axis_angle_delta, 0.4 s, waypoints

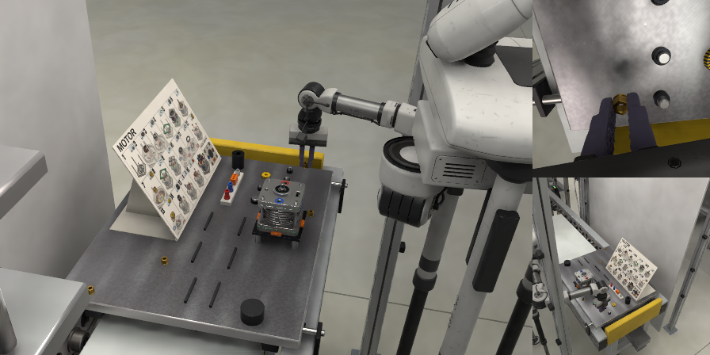R 457 -485 58, 0 -1 -100, 100 2 0, 14. Base. Camera 451 971 965, 7 -83 -56, -99 -11 3

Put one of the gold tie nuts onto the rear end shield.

position: 0.2 8.1 6.3; rotation: 0.01 0.01 1.00 25.9; gripper: 0.0
base: 0.0 0.0 0.0
